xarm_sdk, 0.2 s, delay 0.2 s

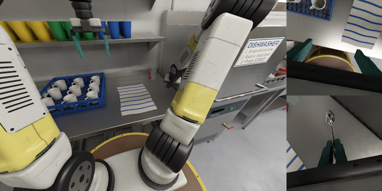R 565 -434 82, 54 -16 -82, -49 -86 -15, 8. L 510 53 385, 0 0 -100, 0 -100 0, 110. Camera -53 -26 516, 77 -23 -60, -29 -96 0
right.set_servo_cartesian([565.2, -433.8, 82.5, -169.9, -33.2, -35.0])
right.set_gripper_position(62)
left.set_servo_cartesian([510.1, 52.9, 385.2, -179.9, 0.1, 0.0])
left.set_gripper_position(850)

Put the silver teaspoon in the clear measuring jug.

right.set_servo_cartesian([602.6, -423.2, 110.4, -148.6, -24.8, -60.8])
right.set_gripper_position(0)
left.set_servo_cartesian([510.4, 53.0, 385.1, -180.0, 0.1, 0.0])
